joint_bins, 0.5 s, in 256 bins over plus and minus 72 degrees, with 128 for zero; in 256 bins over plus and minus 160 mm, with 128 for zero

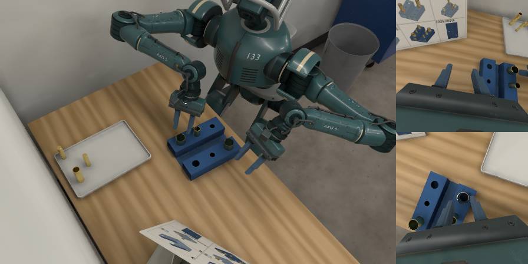R joints 108 23 -93 118 83 -82 -100, 409 -8 112, 39 11 -91, 29 -96 1, 38. L joints 105 79 -82 135 82 -70 -141, 427 247 173, 64 -23 -74, -34 -94 0, 46. Torso joints 254. Base. Camera 959 443 1099, -47 -33 -82, -62 78 4

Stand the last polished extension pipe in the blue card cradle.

124 139 121 109 115 139 108 89 128 128 128 128 128 128 128 106 128 128 128 128
